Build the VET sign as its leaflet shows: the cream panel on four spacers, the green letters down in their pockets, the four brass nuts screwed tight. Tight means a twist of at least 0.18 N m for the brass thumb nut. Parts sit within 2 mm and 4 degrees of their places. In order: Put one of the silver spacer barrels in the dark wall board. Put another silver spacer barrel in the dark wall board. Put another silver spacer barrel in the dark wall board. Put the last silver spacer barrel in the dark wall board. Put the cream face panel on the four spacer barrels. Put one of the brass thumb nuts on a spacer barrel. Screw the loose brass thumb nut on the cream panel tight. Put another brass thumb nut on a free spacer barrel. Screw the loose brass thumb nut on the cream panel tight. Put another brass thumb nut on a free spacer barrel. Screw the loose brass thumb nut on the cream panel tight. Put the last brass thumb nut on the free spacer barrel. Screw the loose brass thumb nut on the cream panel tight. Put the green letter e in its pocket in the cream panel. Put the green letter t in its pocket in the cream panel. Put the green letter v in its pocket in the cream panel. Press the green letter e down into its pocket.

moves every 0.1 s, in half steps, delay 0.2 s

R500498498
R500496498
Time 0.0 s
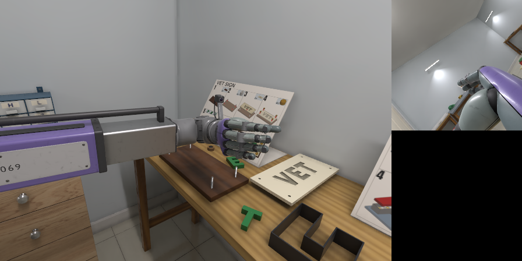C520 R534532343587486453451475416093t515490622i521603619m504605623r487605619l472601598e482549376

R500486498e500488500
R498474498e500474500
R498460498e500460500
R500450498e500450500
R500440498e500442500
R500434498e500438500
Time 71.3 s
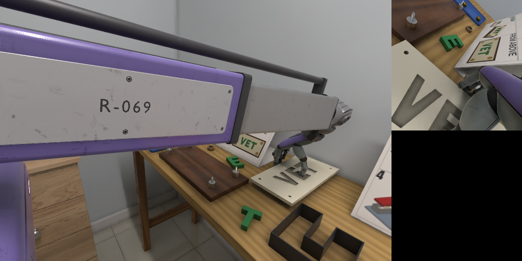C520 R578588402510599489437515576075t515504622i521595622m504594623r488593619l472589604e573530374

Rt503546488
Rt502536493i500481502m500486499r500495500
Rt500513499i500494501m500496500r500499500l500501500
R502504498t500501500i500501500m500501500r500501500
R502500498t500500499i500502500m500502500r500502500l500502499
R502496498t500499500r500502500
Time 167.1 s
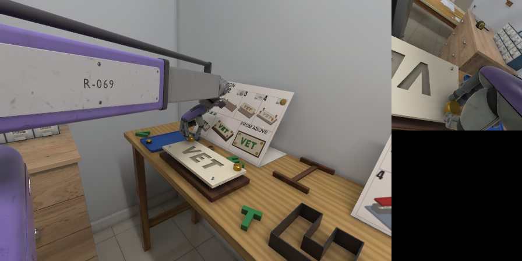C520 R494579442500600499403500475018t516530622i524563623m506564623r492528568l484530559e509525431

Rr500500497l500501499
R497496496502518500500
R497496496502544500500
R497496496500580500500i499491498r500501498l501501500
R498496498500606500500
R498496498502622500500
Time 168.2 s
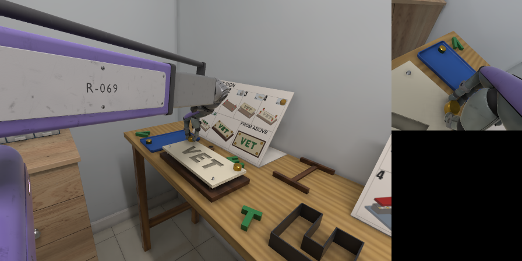C520 R494579442500600498461502592018t514531622i524563623m506564623r493529565l483531557e499524399

R500496498504620497500
R500496498502616498500
R500496498502614498500
R500498498501614496500
R500498498501616496500
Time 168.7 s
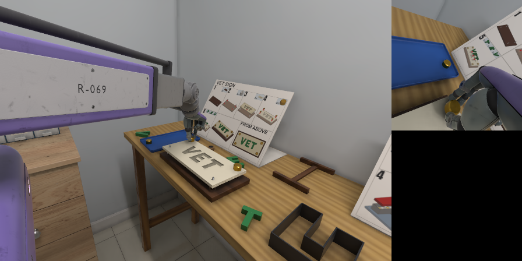C520 R493579442498600499547502588018t515531622i524563623m506565623r493529565l483531557e477524393

R502496498499622496500t503516494i497490497m500490496r499500498
R502496498499626496500
R502496498499630496500
R502496498499628496500
R502496498498628498500
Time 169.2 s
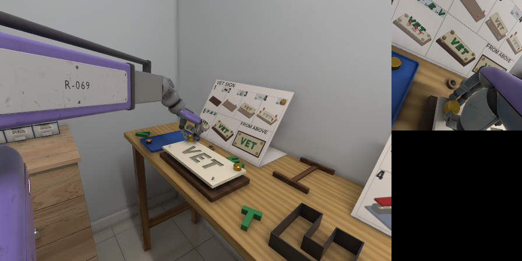C520 R494579443499600501600501506018t516531622i523564623m507564623r492529564l483531557e462524412

R502496498498624498500
R499496496496604499500
R499496496496580501500t501512497i499493499m500494498r500500499
R499496496498544500500t500504499i500498499m500498499l500499500
Rt499500500i500501500m500501500r499500500l499500500
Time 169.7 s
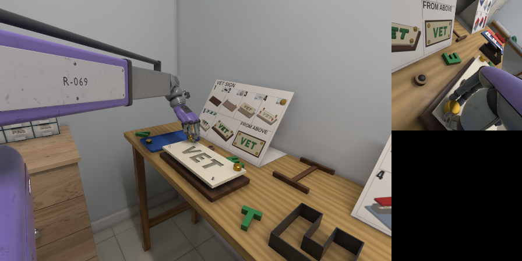C520 R494579443500600500565500424018t516530622i523564623m507564623r492529564l483531557e468525436

Rt500500499r499500500l500501500
Rt500500499i500501500m500501500r500501500l501501500
Rt500500499i500501500m500501500r501500500l501500500
Rt500497500i500503500m500504500
Rt500496500i500504500m500504500
Ri500503500
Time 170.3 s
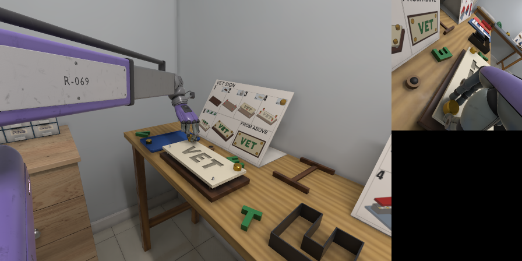C520 R493579442500600500559500419024t516528621i524567623m507566623r492529565l483531556e469525438

Rm500502500r499500503l500499505
R502498498500494500500t499500500i500501500l500500509
R502498498500472500500r499502509l500499508
R500498498500444500500l500501508
R499496496500410502500r500501505
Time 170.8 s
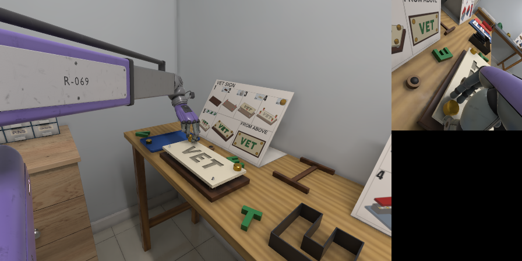C520 R494579442500600499565499424030t515525622i524570623m507570623r492529570l482530563e468525437

R500496498502388502500r500501503l500502505
R499496496502376500500r500501503
R499498496502372500500
R499498496502370500500l500501502
R501498496502372500500
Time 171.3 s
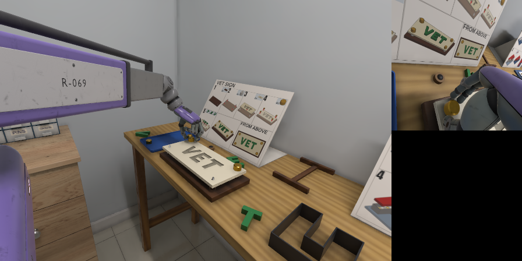C520 R493579443499600498599501514030t515525622i524570623m507570623r492531578l482532569e462524414

R499498496504378499500
R501498496504382501500
R502496498504384501500
R504496497502388502500
R504496499502386502500
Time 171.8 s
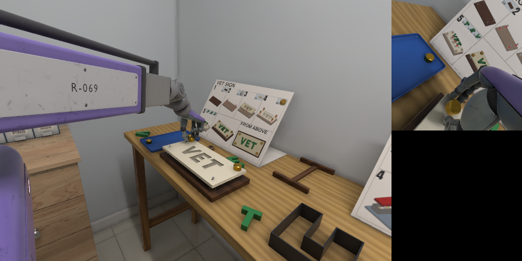C520 R493579442500600498549502587030t515525622i524570623m507570623r492531578l482532570e475524393

R504496499503384504500
R504496499503378504500
R502496500501374504500
R502496500501372504500
R502496500501370504500
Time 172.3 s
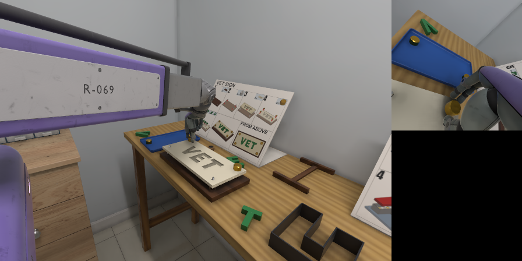C520 R493579442502600499454502589030t515525622i524570623m507570623r492531578l482532570e498524397

R502496498499372504500
R502498498499372504500
R500498498497384505500
R500496500496404503500
R500494498498436500500t500503500i500497500m500497500
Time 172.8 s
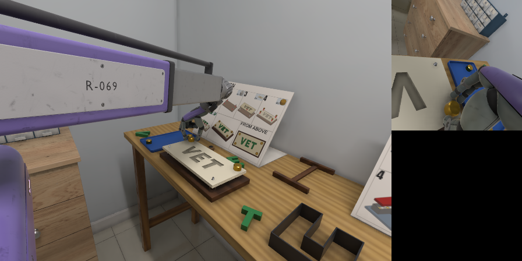C520 R493579442500600500400500495030t515525622i524570623m507570623r492531578l482532570e510525422

R502496498498468500500t500504500i500495500m500495500
Ri500495500
Rt500504500i500495500m500495500
Rt500499500i500495499m500495500
Ri500495499m499500500
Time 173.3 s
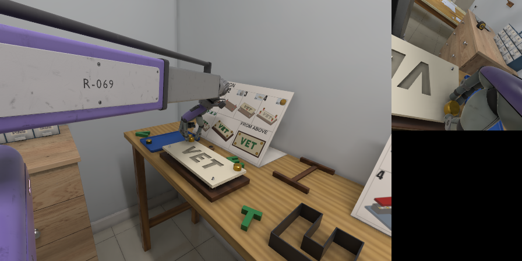C520 R494579442500600500403500474022t515528622i524565623m507566623r492531578l482532570e509525430

Rt500504499i500498500m499498499
Rt501512497i499496499m499496498r500499497l501499498
Rt501514497i499494499m500493498r500499496l501499496
Rt501510497m500495498r500499496l502499496
Rt501511497i499493499m500494498r500499496l502499496
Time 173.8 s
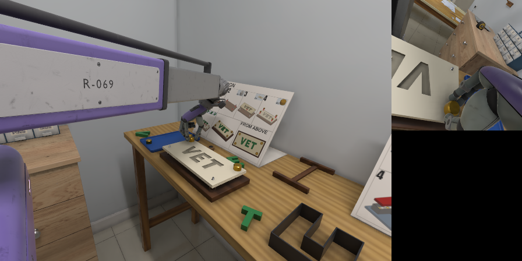C520 R494579442500600499403500474019t515529622i524563623m506564623r492531576l482532568e509525431

R498496498500504500500r500499496l502500496
R500496498500526500500r500499496l501499496
R500498498502554500500r500499496l501499496
R500498498502586500500r500499496l500499496
R500498498502612500500t501512496r500499496
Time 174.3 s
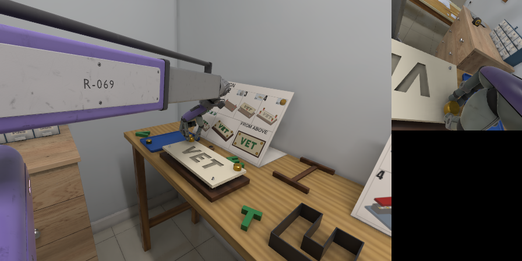C520 R494579442500600499400500490019t515529622i524563623m506564623r492529571l484530562e510525426

R500498498502624500500t501514495i498493498m500493497r500499496
R499498496502628500500t502516495i498492498m500492497r500499496l500501499
R499498496502628500500t502517494i498491497r500500496l500501499
R499498496502628498500i498491498l500501499
R499498496502624498500
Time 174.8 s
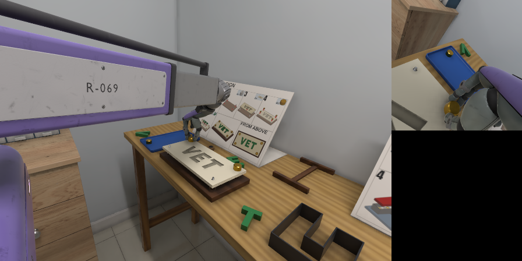C520 R494579442500600499439501579018t515530622i524562623m506563623r492528566l483531558e502524401

R499498496502622498500
R500498498502618498500t502515495m499491496r500501497
R499498496501614496500
R499498496501610496500
R499498496499612496500
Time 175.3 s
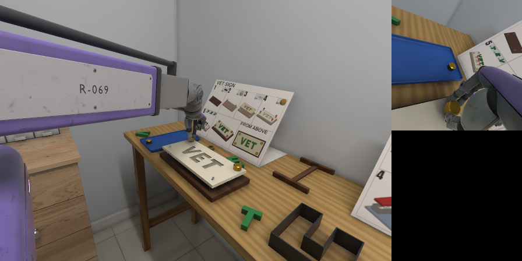C520 R493579443498600499535502594018t514530621i524563623m506564623r492529564l483531557e480524392

R501498496499618496500
R501498496497622496500
R501498496497626496500
R499498496497628496500
R499498496497628496500
